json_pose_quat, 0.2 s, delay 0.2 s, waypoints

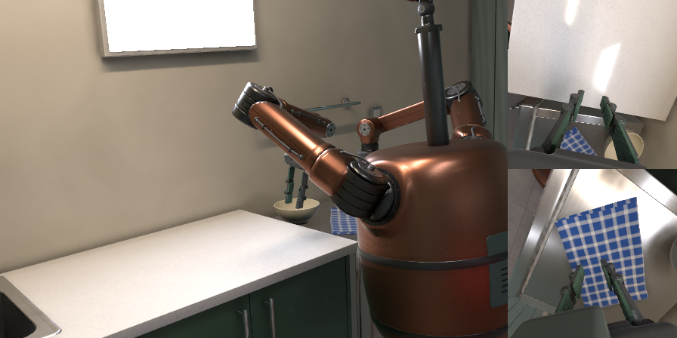R 599 -429 953, 0 0 -100, 70 72 0, 40. L 598 -36 1026, 19 8 -98, 98 2 19, 40. Camera -757 1188 1494, 77 -61 -19, -62 -78 -7
{"right": {"position": [0.599, -0.429, 0.953], "rotation": [0.001, 0.377, 0.926, 0.001], "gripper": 0.040}, "left": {"position": [0.598, -0.036, 1.026], "rotation": [0.038, 0.693, 0.714, 0.095], "gripper": 0.040}}

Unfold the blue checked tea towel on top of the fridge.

{"right": {"position": [0.611, -0.340, 0.929], "rotation": [0.002, 0.377, 0.926, 0.001]}, "left": {"position": [0.536, 0.005, 1.045], "rotation": [0.000, 0.517, 0.856, 0.005]}}
